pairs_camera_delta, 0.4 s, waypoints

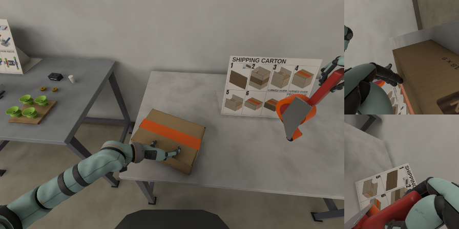R 450 -88 423, 8 54 84, -46 -72 52, 16, tips 15 20 105, 18 49 106, 3 49 105. L -23 122 559, 36 -21 91, -92 -26 31, 81, tips 11 8 102, 18 -83 106, 3 -90 105. Base. Head 0 45. Camera 620, 0 -64 -77

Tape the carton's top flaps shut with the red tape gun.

R: position x=-90 y=-10 z=-43 rotation rx=+3.3 ry=-12.9 rz=-9.9 grip=-15 thumb thumb_x=+1 thumb_y=+33 thumb_z=-14 index index_x=-2 index_y=-22 index_z=-11 middle middle_x=+1 middle_y=-10 middle_z=-5 | L: position x=-2 y=+4 z=+7 rotation rx=+0.0 ry=-1.1 rz=+0.7 grip=-15 thumb thumb_x=+5 thumb_y=-2 thumb_z=+1 index index_x=+7 index_y=+8 index_z=+1 middle middle_x=-1 middle_y=+0 middle_z=+0 | base forward=+0 left=+0 turn_left=+0.0 | head pan=+0.3 tilt=+0.0
